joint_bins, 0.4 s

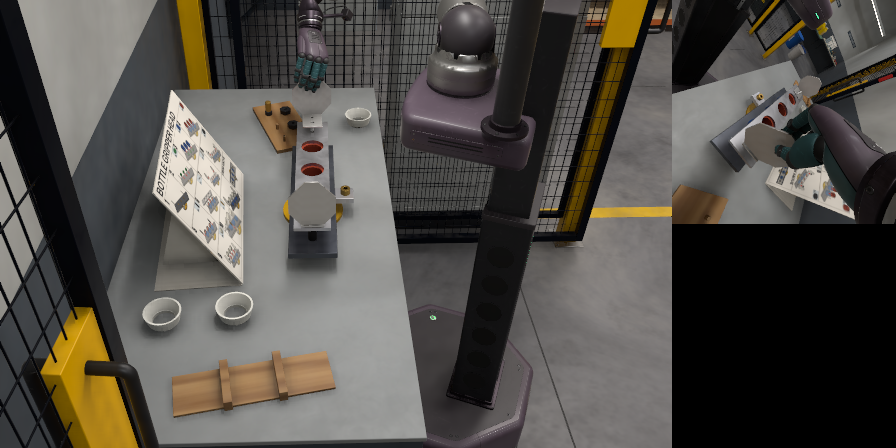R joints 71 86 77 87 -41 86 -126, 453 -118 238, 16 23 -96, -64 77 8, 0, tips 16 41 124, 22 54 125, 4 51 125, -13 48 121, -27 49 109. Torso joints 866. Base. Camera -146 1282 1033, 27 -72 -63, -93 -36 0

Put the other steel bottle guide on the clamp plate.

127 129 127 127 127 127 127 0 128 128 128 128 128 128 128 128 128 128 128 128 128 128 128 128 128 128 128
